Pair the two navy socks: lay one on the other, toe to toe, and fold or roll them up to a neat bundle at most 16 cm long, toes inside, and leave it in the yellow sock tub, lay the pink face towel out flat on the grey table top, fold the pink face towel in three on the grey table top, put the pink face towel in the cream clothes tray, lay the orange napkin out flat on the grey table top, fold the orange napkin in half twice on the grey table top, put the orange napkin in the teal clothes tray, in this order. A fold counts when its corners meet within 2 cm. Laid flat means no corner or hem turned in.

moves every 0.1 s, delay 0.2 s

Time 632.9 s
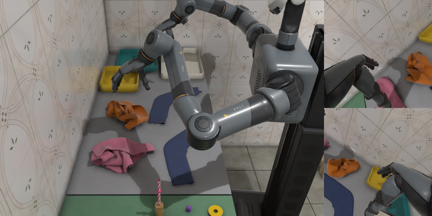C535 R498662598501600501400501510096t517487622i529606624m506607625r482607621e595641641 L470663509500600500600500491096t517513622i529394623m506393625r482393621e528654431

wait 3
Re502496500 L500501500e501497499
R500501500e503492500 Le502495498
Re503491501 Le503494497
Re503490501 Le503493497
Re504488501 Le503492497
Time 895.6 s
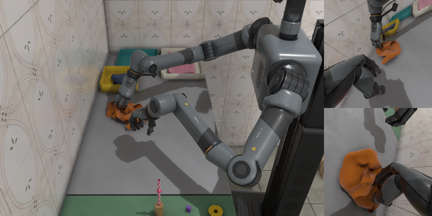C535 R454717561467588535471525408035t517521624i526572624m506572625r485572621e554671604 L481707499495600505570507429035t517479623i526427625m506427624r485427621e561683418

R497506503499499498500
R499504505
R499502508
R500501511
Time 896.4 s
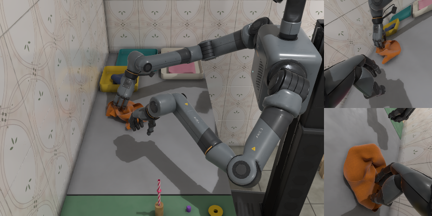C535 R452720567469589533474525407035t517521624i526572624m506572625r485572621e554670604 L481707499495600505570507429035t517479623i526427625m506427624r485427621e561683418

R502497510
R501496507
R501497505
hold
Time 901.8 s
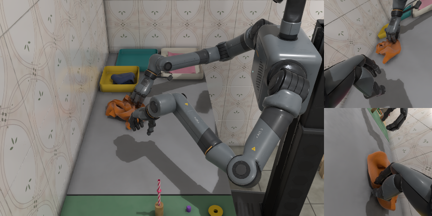C535 R470727575467594512460497409003t517536624i524555625m506557625r487555621e578679619 L481707499495600505570507429035t517479623i526427625m506427624r485427621e561683418

Rt500506500i499494499m500495500r500495499
Rt500508499m500495500
Rt500506499i500496499m500499500r500498500
Rt501517494i499489496m500496497
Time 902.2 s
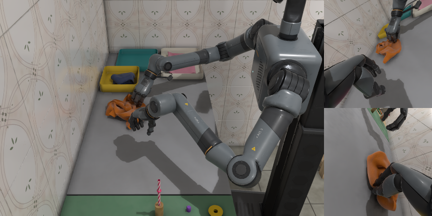C535 R470727575467594512460497409000t517538625i524553626m506552626r487548621e578679619 L481707499495600505570507429035t517479623i526427625m506427624r485427621e561683418

Rt503528489i499483493m500492496
Rt505535483i498478490m500490495
hold
hold
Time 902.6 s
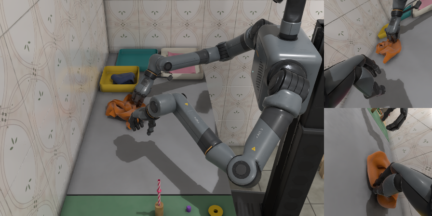C535 R470727575467594512460497409000t516540625i524552625m506551625r487547621e578679619 L481707499495600505570507429035t517479623i526427625m506427624r485427621e561683418

hold
hold
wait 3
R501496500500500499500
R501493500499501499500
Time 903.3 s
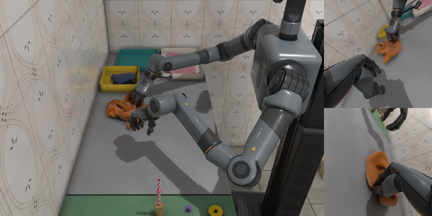C535 R470727575467594512460498409000t515541624i524551625m506552625r487547621e578679619 L481707499495600505570507429035t517479623i526427625m506427624r485427621e561683418

R502489501499502498500
R503486501499502497500
R503485502498502497500
R504486502498503497500
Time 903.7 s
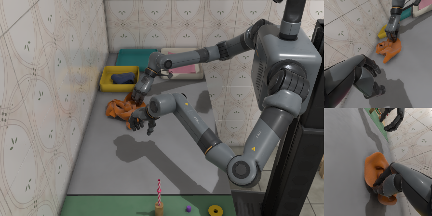C535 R471723575470595512458498409000t515541624i524551625m506552625r487547621e578677620 L481707499495600505570507429035t517479623i526427625m506427624r485427621e561683418

R506487503499504496500
R506488504499504496500
R507488504499504496500
R508488505499505495500
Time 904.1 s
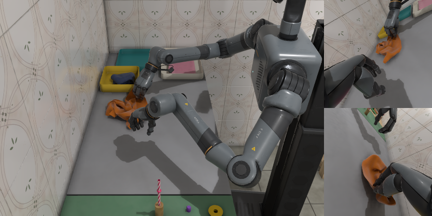C535 R474718576476596511453498412000t515541624i524551625m506552625r487547621e578675622 L481707499495600505570507429035t517479623i526427625m506427624r485427621e561683418

R509489506499505495500
R509490506499505496500
R508492505499504497500
R506494503499502497500
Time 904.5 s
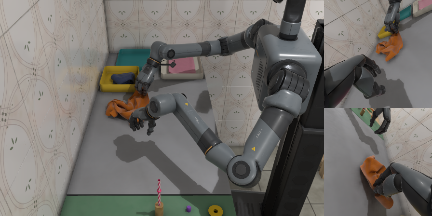C535 R478712579483598511446500416000t515542624i524551625m506552625r487547621e580673624 L481707499495600505570507429035t517479623i526427625m506427624r485427621e561683418

R504497501499501498500
hold
hold
hold
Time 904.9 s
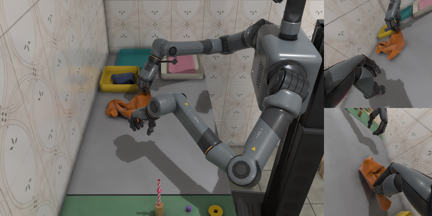C535 R479711579486598510445501417000t515542624i524551625m506552625r487547621e581673625 L481707499495600505570507429035t517479623i526427625m506427624r485427621e561683418

hold
R502503502499500500500
R504506505497501500500
R507509507494501500500
R509511508493501500500
R509512508492502500500
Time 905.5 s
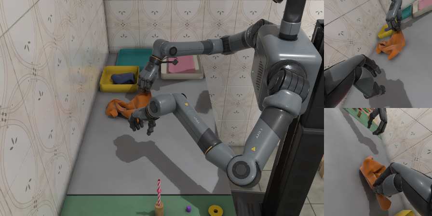C535 R481714581486599506444497417000t515542624i524551625m506552625r487547621e584674626 L481707499495600505570507429035t517479623i526427625m506427624r485427621e561683418

R509513508492502500500
R508514508492501501500
R508515508492501501500
R509514508491501501500
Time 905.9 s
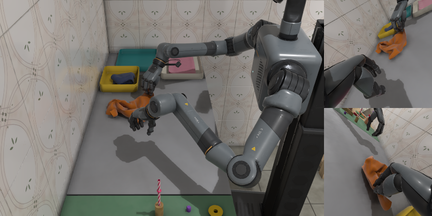C535 R485719584485599495442487419000t515542624i524551625m506552625r487547621e590676627 L481707499495600505570507429035t517479623i526427625m506427624r485427621e561683418

R509513507491501502500
R507511505492501502500
R505509503494501501500
R502505502496501500500
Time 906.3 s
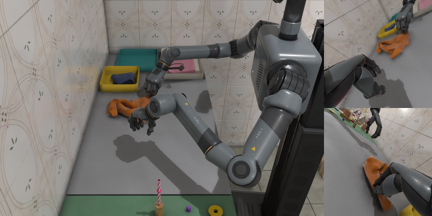C535 R488724587483597482442476423000t515542624i524551625m506552625r487547621e596679626 L481707499495600505570507429035t517479623i526427625m506427624r485427621e561683418

hold
R500500500500500500500
R501500499
hold
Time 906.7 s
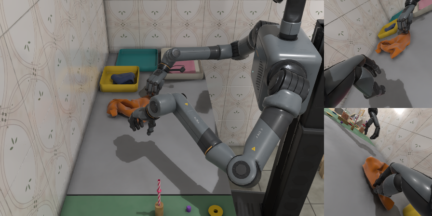C535 R488726587482596479441473424000t515542624i524551625m506552625r487547621e597680625 L481707499495600505570507429035t517479623i526427625m506427624r485427621e561683418

hold
R502500502501500499500t506530486i498482492m500491495r500501500
R504499504502500498500t503512494i500498499m500504499r499512502
R506499506503500498500t502483500i502521502m500523500r497530503
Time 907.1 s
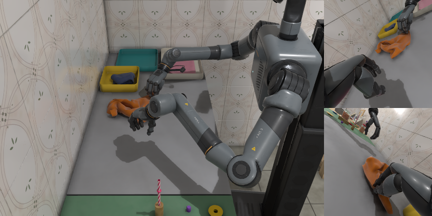C535 R489726587483596480441474424000t515541624i524551625m506552625r487547621e597680625 L481707499495600505570507429035t517479623i526427625m506427624r485427621e561683418

R507498507503500497500t502468500i503531500m500528500r497531501
R506497506503500497500t502465500i503534499m500528499r498521499
R504495504504500497500t500478499i502517498m500514499r499508498
R503494502504500497500i501506498m500507499r499507498
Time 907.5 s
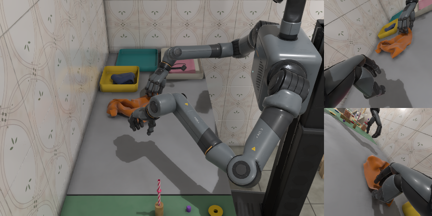C535 R492725590487598485440480422053t517513624i527583626m506582625r485579622e598678627 L481707499495600505570507429035t517479623i526427625m506427624r485427621e561683418

R501492501504501497500t500498500i500500499
R500490500503502497500m500501500
R499487499503502497500
R499484498503502497500
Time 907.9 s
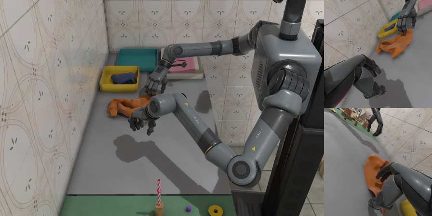C535 R492722591491599490438486423061t517508623i527585624m506585624r484585621e598675629 L481707499495600505570507429035t517479623i526427625m506427624r485427621e561683418

R498482498504502497500
R498485499503502497500
R498488499502501498500
R500494500501501499500
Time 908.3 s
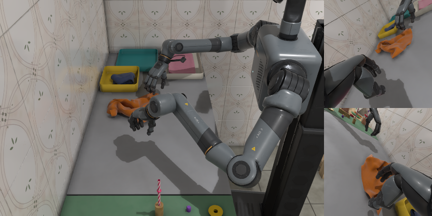C535 R492715590495600495435493424061t517508623i527585624m506585624r484585621e595672631 L481707499495600505570507429035t517479623i526427625m506427624r485427621e561683418

R500498500
hold
hold
R499500500t500504500i500496500m500497500r500497500 L500500506t500503500i500497500m500497500r500497500
R497500502500502500500t500506500i499494500m500495500r500495500 L500500513500501500500t500505500i500496500m500495500r500496500
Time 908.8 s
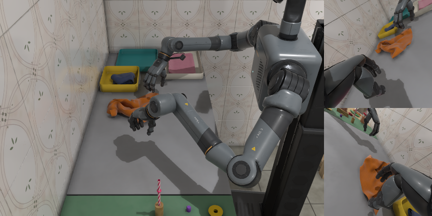C535 R492714590496600496435494425061t517508623i527585624m506585624r484585621e595671631 L481707499495600505570507429035t517479623i526427625m506427624r485427621e561683418

R495501504501504500500m500495500r500495500 L499500522499502499500t500504500
R493501505501505499500t500505500i499495500m500495500r500495500 L499500529499502499500
R492501505501505499500t500504500i500496500m500495500r500495500 L499502532499503499500
R492501505501505499500t499500500i500499500m500500501 L498504532499503499500
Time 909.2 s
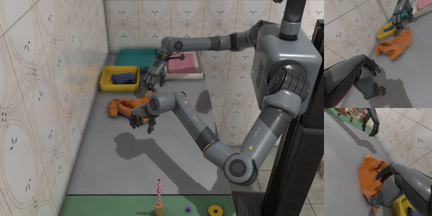C535 R490714591496600497432495427050t517513624i527579624m506581624r484581621e593671631 L481707506496600505569506428043t517483623i526423625m506423624r485423621e556684424

R493502505501505499500t500506500i500496500m500498500 L497505530499503500500
R494502504501506499500t500501500i500499500 L497506529499503500500
R494503504501506500500t501505499i500498500m500497499 L497506527499502499500
R495504503501505500500t500499500i500501500m500499500 L497506525499502499500
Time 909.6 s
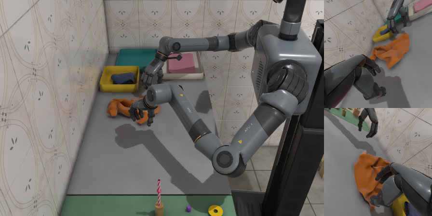C535 R487715594498600498426497432043t517517624i526575624m506578625r485576621e591672630 L480709519498600503565504425044t517483623i526423625m506423624r485423621e550684433

R495505503501505499500 L497508522499503500500
R495505503501506499500 L498510520499503500500
R496506503501506499500 L498511519500503499500
R496506502501506500500 L498512518500503499500
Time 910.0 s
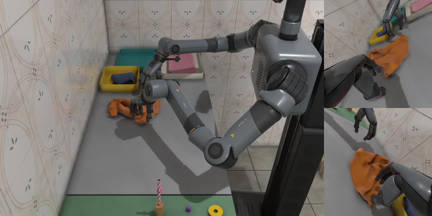C535 R484716595499600500421499439042t517518623i526576624m506576625r485576621e590672629 L478713530499600501563501422044t517483623i526423625m506423624r485423621e546684441

R496506502500506500500 L497512515499502500500
R497509502500506499500 L498513513499501500500
R497515502501506499500 L498517512500501500500
R497519502501506500500 L498521510
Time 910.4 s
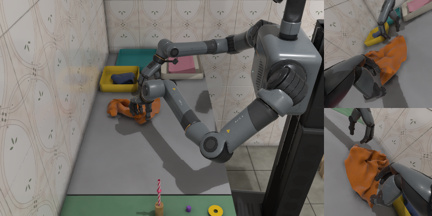C535 R483719596500600501416500446042t517517624i526576624m506576625r485576621e590674628 L477718537500600499560499420044t517483623i526423625m506423624r485423621e544684447

R498517501500504501500 L499519507
R499512500500503501500 L500513503
R500506500 L500506501
R501502500
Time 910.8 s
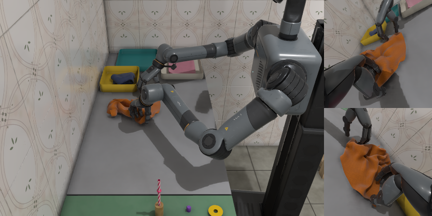C535 R481726597500600501412500453042t517517624i526576624m506576625r485576621e590677626 L476726541501600500559499419044t517483623i526423625m506423624r485423621e544685451

hold
hold
hold
R500501500 L500501500
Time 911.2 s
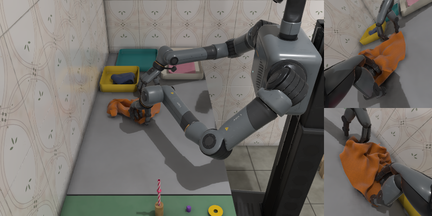C535 R482727597500600501411500454042t517517624i526576624m506576625r485576621e590677626 L476727541500600500559500419044t517483623i526423625m506423624r485423621e544685451

R500502500 L500502500
R500503499 L500503500
R500503500 L500504500
R500504500 L500504500
L500504500
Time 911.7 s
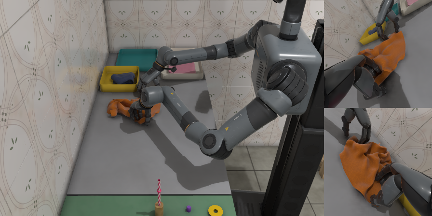C535 R481728597499600501411500454043t517517624i526576624m506576625r485576621e590678625 L476728541500600500559500419044t517483623i526423625m506423624r485423621e545685451

hold
Rt501501500
Lm500500501
hold
Rt501503500i500498500m500497500r500498500 Lt500497500i500502500m500502500r500502500
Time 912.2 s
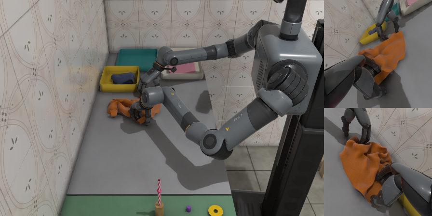C535 R481728597500600502411500453043t516517623i526576624m506576625r485576621e590678625 L476728541500600500559500419044t517483623i526423625m506423624r485423621e545685451

R500504500t500505500i500496500m500495500r500496500 L500504501t500495500i500505500m500505500r500505500
Rm500495500r500496500 L499504502
Ri500496500m500496500r500496500 L498504502t500495500i500505500m500504500r500505500
Rt501501500i500500501m500499500r500497500 L497504502t500496500m500503500
Rt501511498i500495499m500497499r501494500 Lt500498500i500501500m500501500r500505500
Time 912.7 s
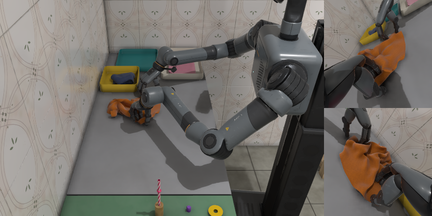C535 R482728597500600502411500453036t516519624i526572624m506572625r485573621e590678625 L476728542500600500559500419037t517481623i526427624m506427624r485428621e544685452

Rt502521495i499490497m500494498 Lt501490498i500505499m500502499r500504500
Rt502524494i499488497m500493498r500496500 Lt502482496i499509498m500504499r500504500
Rt502514497r500497500 Lt502482496i499509498m500505499
Rt500503500i500497500m500498500r500496500 Lt501492498i500505499m500503500r500502500
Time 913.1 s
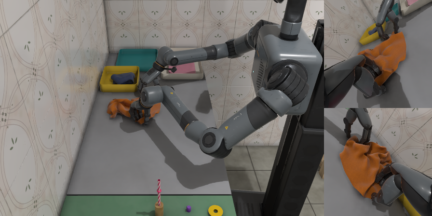C535 R482729597500600502411500453017t517532621i525565623m506567623r486567621e590678625 L476728542500600500559500419028t517476623i526431624m506430624r486433621e544685452

Rt501507498i499493499m500495500r500496500 L500503500t501489497i499508498m500505499r500503500
R501503501t501512496i499491498m500494499r500496500 L499503501t501485495i499511497m500507499r500504500
Rt501511496m500494499r500496500 L498503502t501485495i499511497
R500504500t501508497r500496500 L498503502i499508498m500506499r500504500
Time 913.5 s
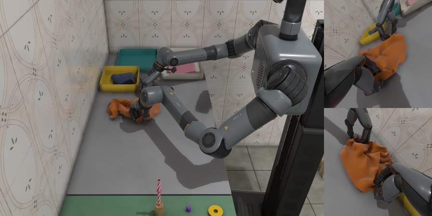C535 R481729597499600501411500453000t518542619i525559622m506560622r486562621e590678625 L475728543500600500559500419002t519458619i525442622m506437622r486436621e544685453

R500504500500500499500t501504499i500494499m500497500r500496500 L499504502t501491497r500504500
Rt500501501i500496500 Lt501494498i499506499m500504500r500504500
Rt500498501i500498500m500498500r500498500 Lt500497500i500504500m500502501r500503500
Rt500497502m500499501r500498500 Lt500500501i500502500r500502500
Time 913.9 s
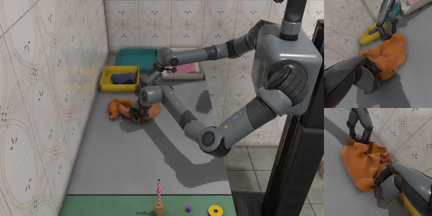C535 R481729597499600501411500454000t518542620i525558623m506559623r486558621e590678625 L475728543500600500559500419000t518457619i525442622m506440622r486441621e544685454

Rt500495502i500500501r500498500 Lt499503502i500501501r500502500
Rt500501500i500498500m500498500 L499505500t500496499i500504499m500503499r500503500
Rt501512496i499492498m500496499r500499500 L499504501t502486495i499509497m500505499
Rt503522490i499487495m500493497r500498500 L498504501t503479491i499512495m500507498
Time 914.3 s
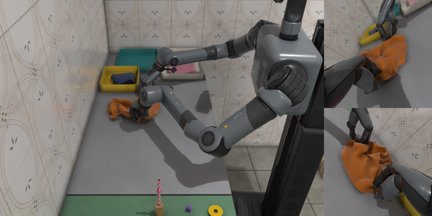C535 R481728597499600501411500453001t517539621i524557623m506557623r487555621e590678625 L475728544500600500559501419000t517460621i524444623m506442623r487444621e544685454

Ri499487495m500493497 L498504502
Rt503522490 L498505502i499513495m500507497r500501500
Ri499487495r500499500 Lt503479490m500507497r500502500
Rm500492497 L499504500
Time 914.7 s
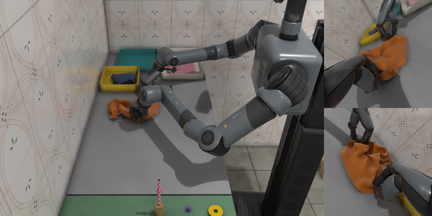C535 R481728597499600501411500454000t517540621i524556623m506557623r487553621e590678625 L474728544500600500559500419000t518459621i524444623m506443624r487446621e543684455

Rt503522490i499486494r500499500 Li499514494
Lm500507497
Rr500499500
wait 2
R500498501500501499500 L499498499499499499500
R500490500500502499500 L499491497499497499500
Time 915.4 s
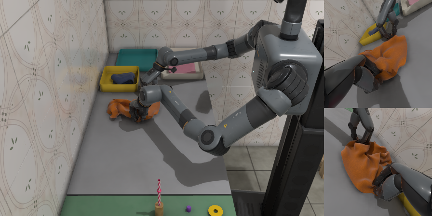C535 R481728597499600501411500453000t517541621i524557624m506557624r487552621e590678625 L474728544500600500559500419000t518459621i524444623m506443624r487447621e543684455

R499479498500503499500m500492497 L498480496500495500500t503478490m500507497
R499471496500504500500i499485494 L499472495501494501500
R498469495499504502500t503523489 L499468492502492502500i499515494
R498470495499505503500m500492496 L499470490502491503500m500508497r500501500
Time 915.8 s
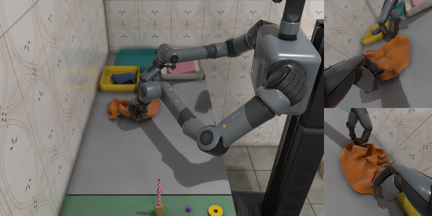C535 R481721596500600501410501457000t517540622i524557624m506556624r487552621e590676627 L474721543500600500564500423000t518459621i524444624m506443624r487447621e543684453

R496472495499506503500m500491496r500499500 L497472489502490503500
R494472495498506504500i499485494 L495473488502490502500
R493472494498505504500 L495473486502490502500i499516494r500501500
R492473494499505503500t503524489 L495474485502490503500
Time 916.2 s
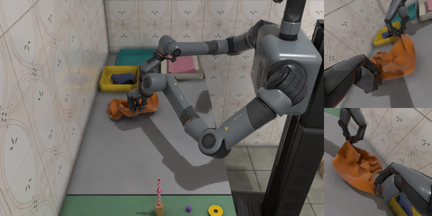C535 R479708594495600499406495465000t517540622i524557624m506555624r487551621e590675627 L472708538496600503575505434000t518459621i524443624m506444624r487448621e543684450

R491474493499505503500 L494475484502490503500t503477490
R491475493499505504500i499484493 L493475485502491503500i499516493m500508496
R492479494499505503500 L494479487502493502500t503476489m500508497r500501500
R494484495499504502500 L495484490501495501500i499517493
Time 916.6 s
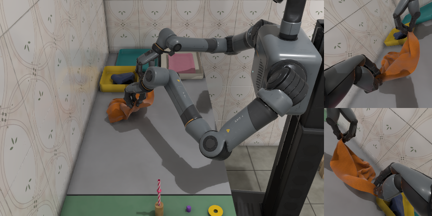C535 R475697591490599498404490472000t517540622i524557624m506555624r487551621e587674627 L470697532491599506583511445000t517459622i524444624m506444624r487449621e544684447

R497492497 L497492494501497501500
L499497498m500509496
hold
L500500500499500500500
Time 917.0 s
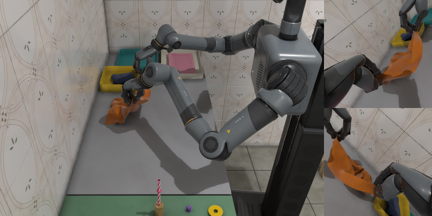C535 R474692590488599497404488476000t517540622i524557624m506555624r487551621e585674626 L468693529489599507586513450000t517459622i524444625m506445624r487450621e544683446

hold
hold
R497494498500500501500 L499493497501499500500
R494486496 L496485492501497501500
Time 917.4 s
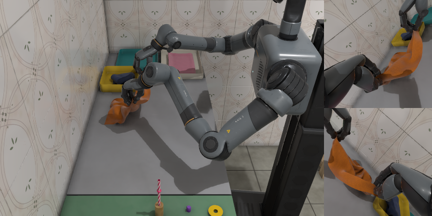C535 R474692590488599497404488476000t517540622i524557624m506555624r487551621e585674626 L468693529489599506586513450000t517459622i524444625m506445624r487450621e543683446

R490476493500501502500 L492476486501494502500
R487470492500502502500 L490469482501493502500
R486467491500502502500 L489466481501493502500
R486467490500502503500 L489465481500492502500
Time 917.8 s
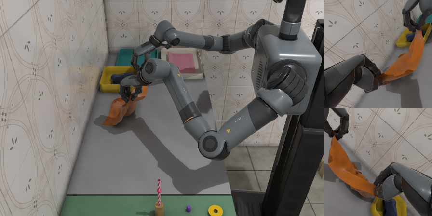C535 R470683587485599497404485477000t517540622i524557624m506555624r487551621e579671625 L465683524486599507589515456000t517459622i524444625m506445624r487450621e542681445

R486466490 L488466482500492502500
R486466490499501503500 L488466484501492503500e489485497
R486466491499502503500 L487466484501493503500
R486465490500503503500 L487465483501493502500
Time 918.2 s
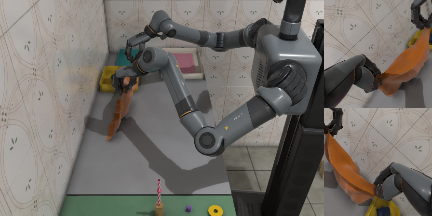C535 R463667582481598497404481480000t517540622i524557624m506556624r487551621e570667623 L459667515481598507593520468000t517459622i524444625m506445624r487450621e537675444

R487465489500503503500 L487465483501493502500
R487464487500504503500 L487464483500494503500
R486464487500504503500 L487463484500494503500
R486465488500504503500 L487464485501494502500
